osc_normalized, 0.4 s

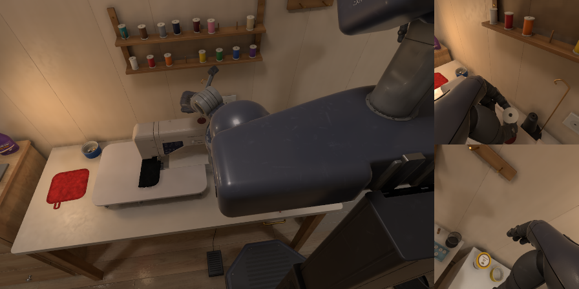R 488 -347 1378, 0 0 -100, 100 0 0, 96, tips 15 -12 123, 21 106 124, 4 106 125, -13 107 122, -28 104 102. L 519 278 1141, 53 -31 -79, -51 -86 -1, 11, tips 14 -29 124, 15 -64 125, 7 -45 63, -10 -43 56, -22 -42 51. Base. Camera -203 277 1749, 64 -5 -77, -13 -99 -4

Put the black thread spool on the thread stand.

[0.000, 0.000, 0.000, 0.000, 0.000, 0.000, -1.00, 0.000, 0.000, 0.000, 0.000, 0.000, 0.000, 0.000, 0.000, 0.000, 0.000, 0.000, 0.000, 0.000, 0.000, 0.000, 0.003, 0.002, -0.020, 0.000, 0.000, 0.000, 1.00, 0.000, 0.000, 0.000, 0.000, 0.000, 0.000, 0.000, 0.000, 0.000, 0.000, 0.000, 0.000, 0.000, 0.000, 0.000, 0.000, 0.000, 0.000]
